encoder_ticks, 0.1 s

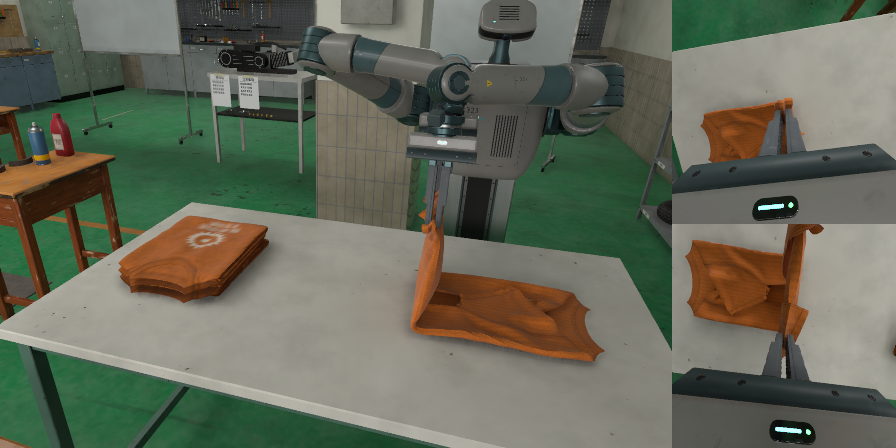R joints 118 32 -100 119 -73 82 -95, 505 -107 260, 11 1 -99, 0 -100 -1, 7. L joints 108 -4 -97 60 98 -86 63, 718 -107 261, 21 0 -98, 0 -100 0, 7. Torso joints 655. Base. Camera 1578 -64 627, -88 -25 -41, -28 96 1
3395,2411,908,3407,1221,2983,965,7,3272,2005,942,2727,3167,1069,2761,7,655,0,0,2048

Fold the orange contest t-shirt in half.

3396,2436,905,3413,1218,2990,947,5,3273,1975,932,2687,3176,1075,2750,5,656,-2,11,2048
